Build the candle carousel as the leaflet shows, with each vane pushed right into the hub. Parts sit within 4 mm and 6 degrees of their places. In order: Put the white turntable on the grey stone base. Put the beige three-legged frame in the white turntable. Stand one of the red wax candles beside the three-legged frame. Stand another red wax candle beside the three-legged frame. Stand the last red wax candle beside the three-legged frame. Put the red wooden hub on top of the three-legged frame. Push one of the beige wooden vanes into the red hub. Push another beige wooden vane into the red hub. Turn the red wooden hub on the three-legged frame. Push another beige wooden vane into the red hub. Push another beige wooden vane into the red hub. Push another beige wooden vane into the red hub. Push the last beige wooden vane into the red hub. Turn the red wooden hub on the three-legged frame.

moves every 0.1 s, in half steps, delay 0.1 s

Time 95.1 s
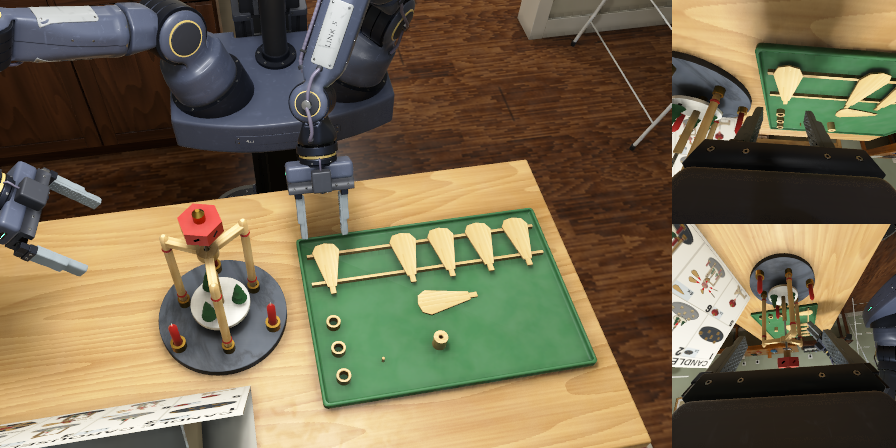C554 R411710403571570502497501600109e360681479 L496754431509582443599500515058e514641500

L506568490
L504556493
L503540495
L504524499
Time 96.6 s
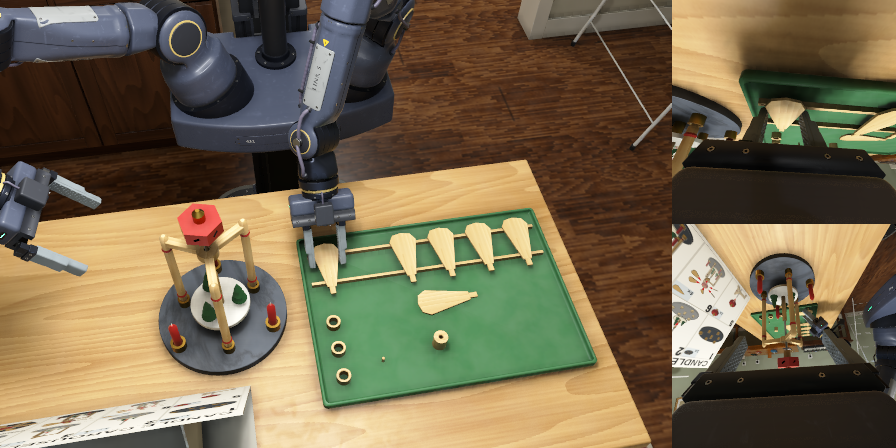C554 R411710403571570502497501600109e360681479 L497768429509582443599500516043e510649489

L502502501500500500490
L502502501500500500490
L501502502500500500490
hold
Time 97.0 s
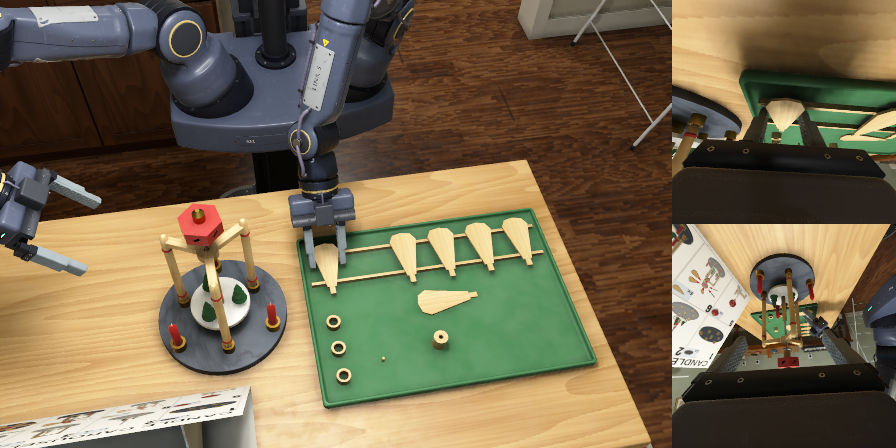C554 R411710403571570502497501600109e360681479 L497768429509582444599500516043e510649489

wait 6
L503502503
hold
L502504501
L502504501
hold
L503502503
L503492503
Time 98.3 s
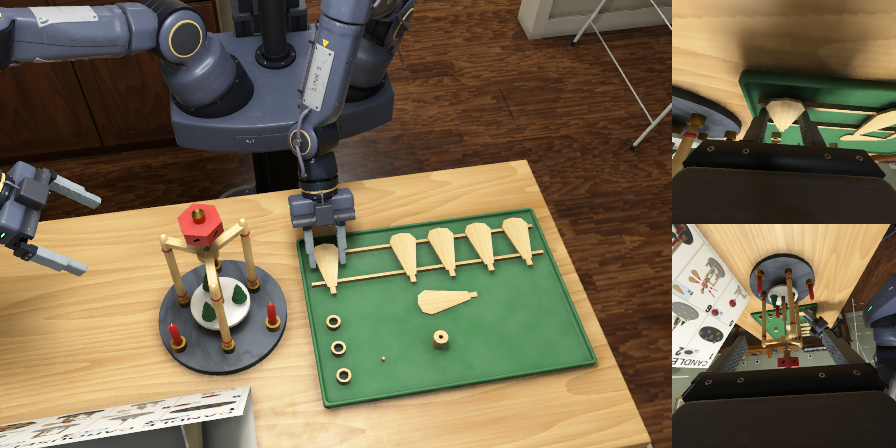C554 R411710403571570502497501600109e360681479 L497768429510582444599499516043e510649489

L502480501
L501462504
L501446504501502502500
L498434509500504506500e529458558
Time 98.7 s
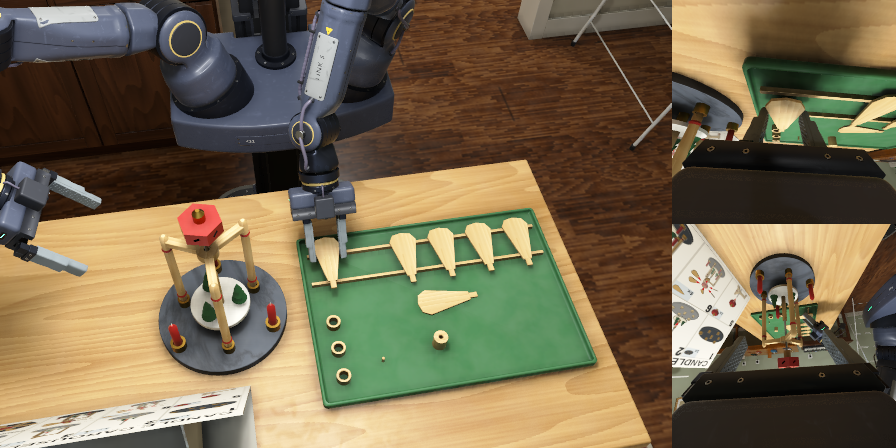C554 R411710403571570502497501600109e360681479 L497759429509582444599500515043e511644495

L497426513499504513500
L497422519498504515500
L497422519499506517500
L495424518499506517500
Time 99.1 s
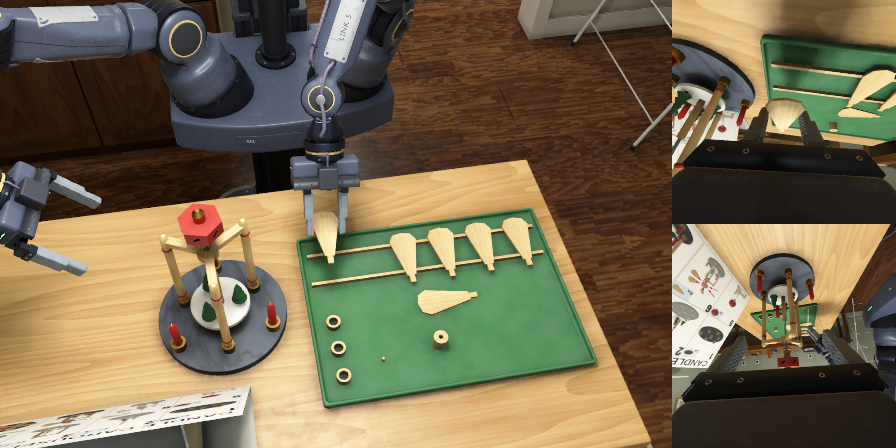C554 R411710403571570502497501600109e360681479 L496742432498582443599511512043e525636509

L495422518499506519500
L495422520499506519500
L493422521497506518500
L483428519497508518500
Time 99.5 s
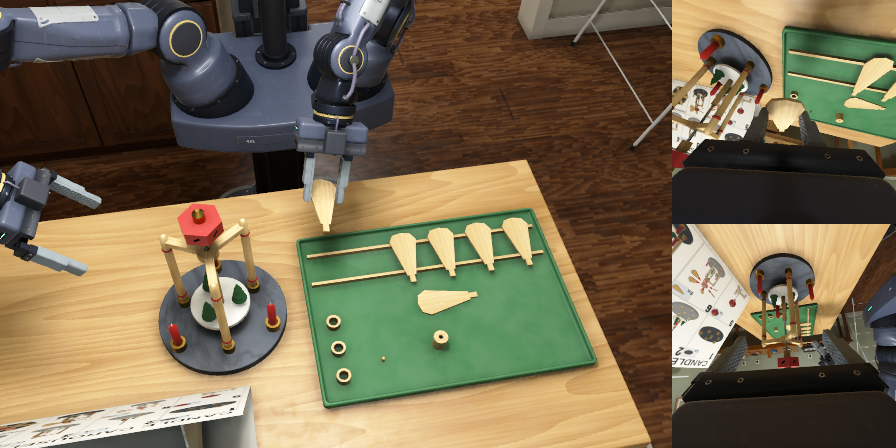C554 R411710403571570502497501600109e360681479 L494725436485580442597524508043e540634522

L466434518499508519500
L448446514502508520500
L430454511500510521500
L424460511500510521500
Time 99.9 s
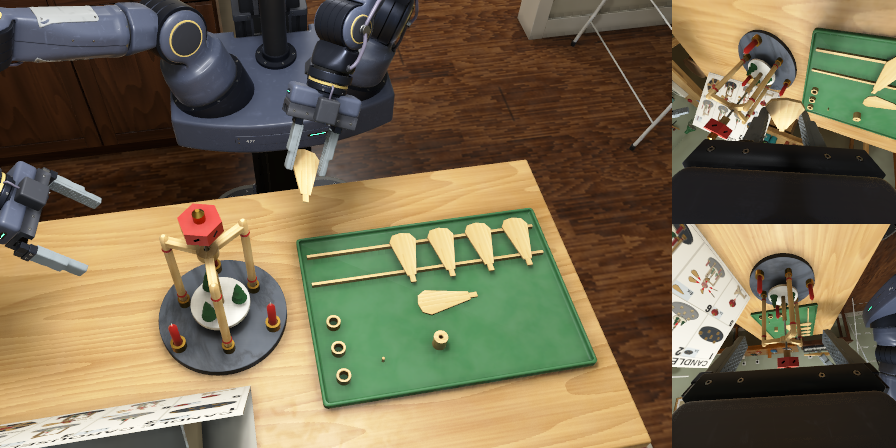C554 R411710403571570502497501600109e361681479 L484712438470576443593538501043e545634528

L420460512500510521500
L420464512499510519500
L422472509499510519500
L423488499500508516500
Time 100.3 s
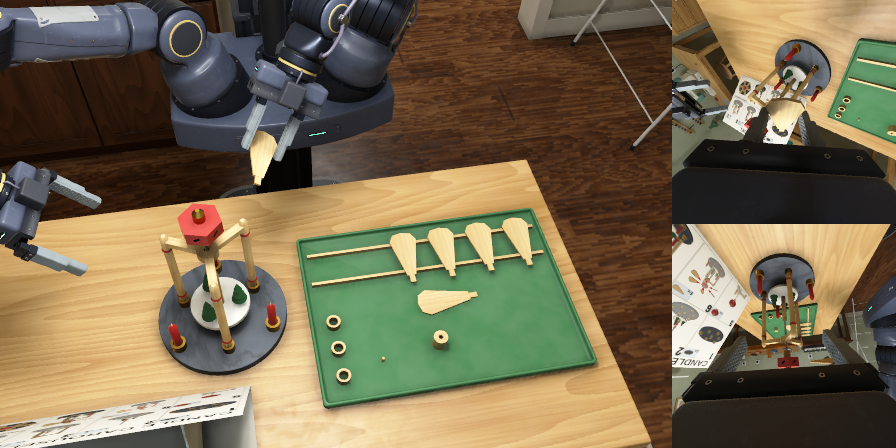C554 R411710403571570502497501600109e361681479 L467704440455571446586551495043e543634525

L428502487499506513500
L450506477500504508500
L472504473
L491504474499502502500
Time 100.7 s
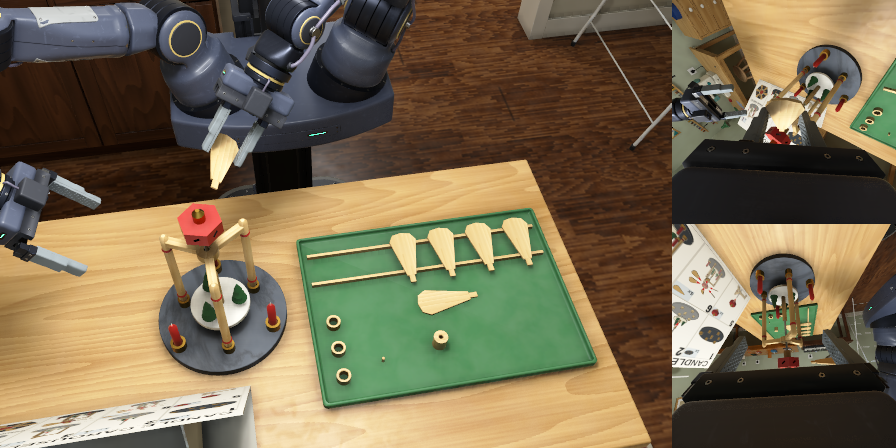C554 R411710403571570502497501600109e361681479 L455705435449568448583556493043e538635516

L498502480
L502500491
hold
hold
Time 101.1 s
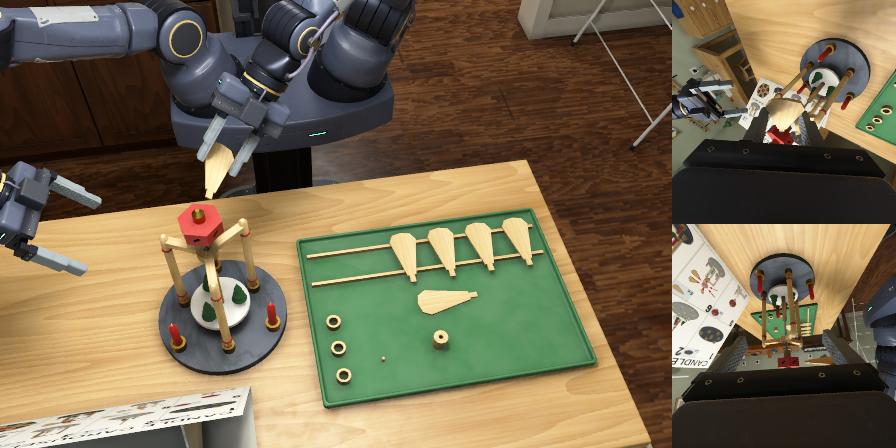C554 R411710403571570502497501600109e360681479 L454705432448568448582556492043e537636513

hold
L501502498
L502504491
L500502485
L500498484499502502500
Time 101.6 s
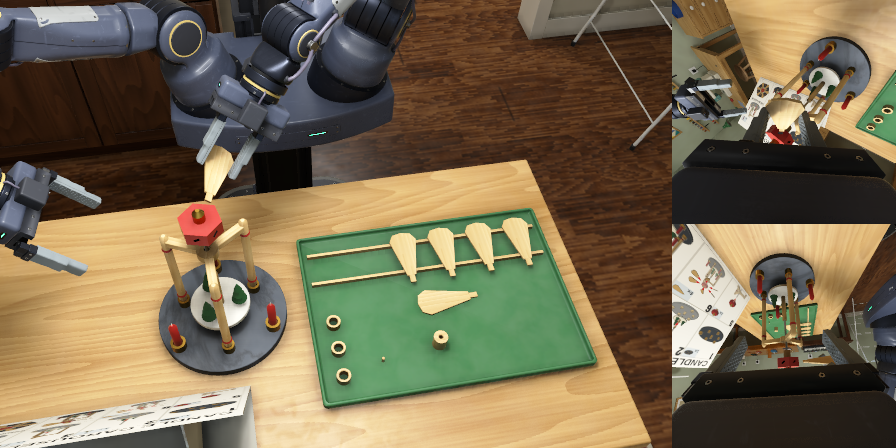C554 R411710403571570502497501600109e360681479 L454705430448568448582556492043e537636511

L501498487
L500502492
hold
L501500502
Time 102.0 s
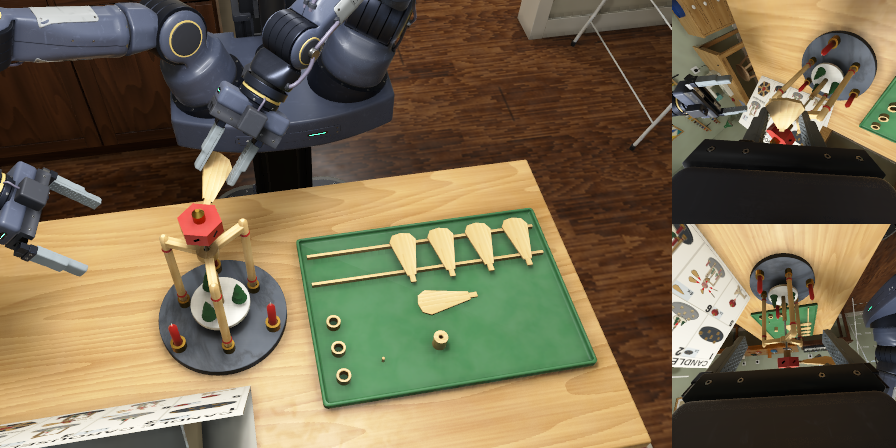C554 R411710403571570502497501600109e360681479 L453705428447567448582557491043e537637509

hold
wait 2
L502500501
L502500499
L499500498
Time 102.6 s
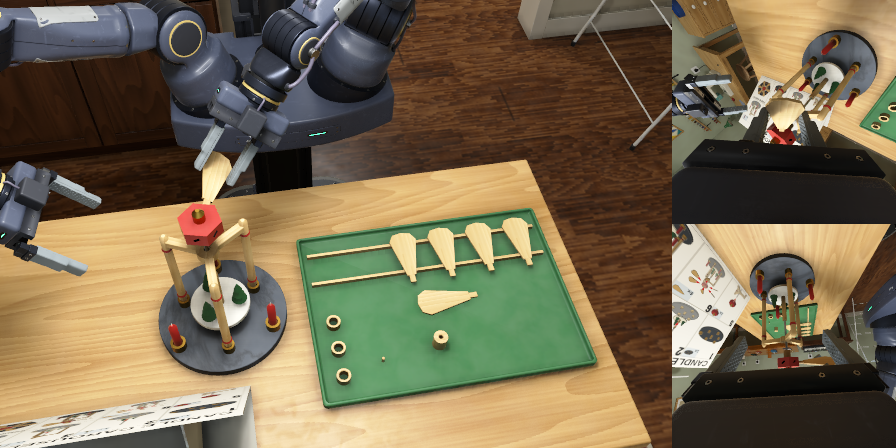C554 R411710403571570502497501600109e360681479 L454705427447567448582557491043e537637509

L499500498
L501502496
L501502496
L501502498
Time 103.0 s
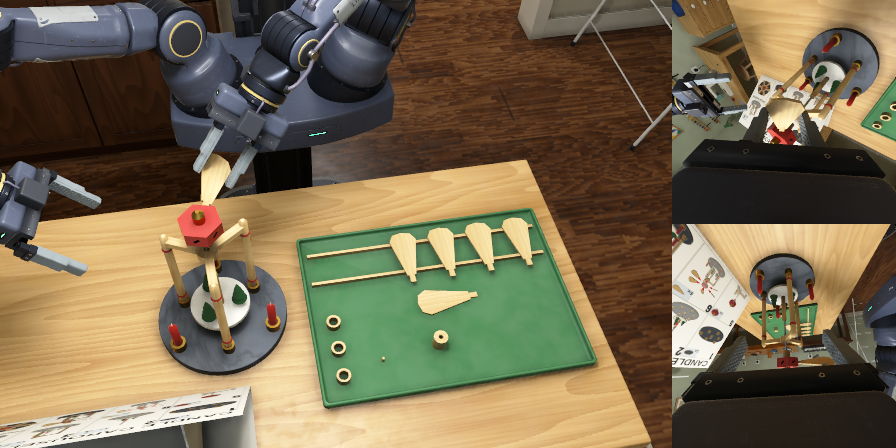C554 R411710403571570502497501600109e360681479 L453705426447567448582557491043e537638508

L502500499
hold
hold
hold
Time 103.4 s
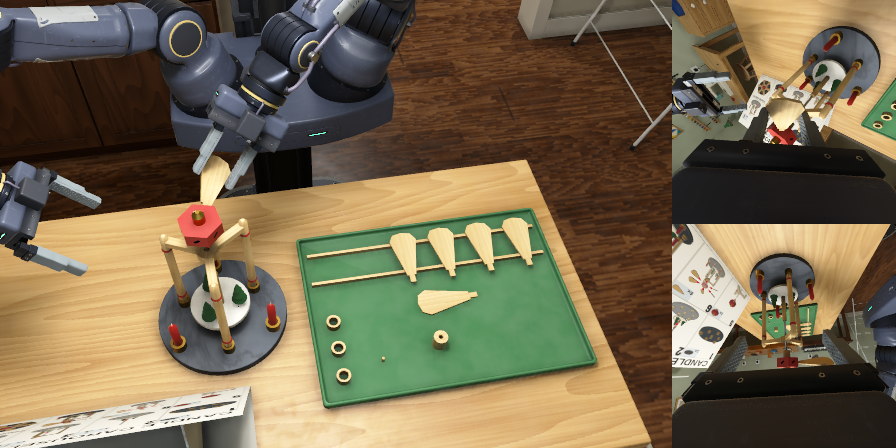C554 R411710403571570502497501600109e360681479 L453705426447567448582557491043e537638508

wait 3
L502502501
hold
L502502499
hold
L501502498
L501502496
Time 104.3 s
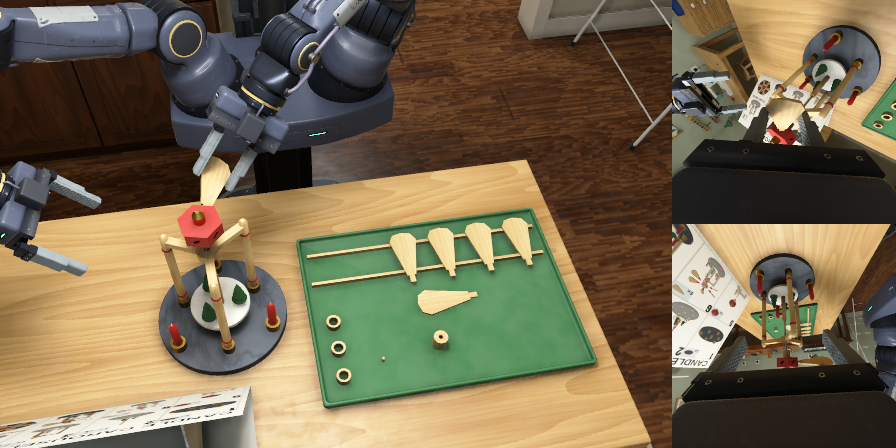C554 R411710403571570502497501600109e360681479 L453705425447567448582557491043e537638507

L501502496
L501502498
L501502498
L501502498
